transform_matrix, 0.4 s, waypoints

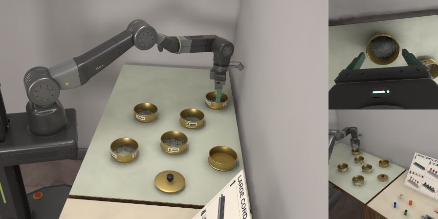R 817 103 62, 0 0 -100, -30 -96 1, 110. Base. Camera 245 -1250 878, 19 82 -53, 98 -21 3
matrix: 0.955 -0.296 -0.004 0.817 -0.296 -0.955 -0.005 0.103 -0.002 0.005 -1.000 0.062; gripper: 0.110
base: 0.000 0.000 0.000

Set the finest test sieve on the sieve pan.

matrix: 0.955 -0.296 -0.003 0.819 -0.296 -0.955 -0.004 0.103 -0.002 0.005 -1.000 0.032
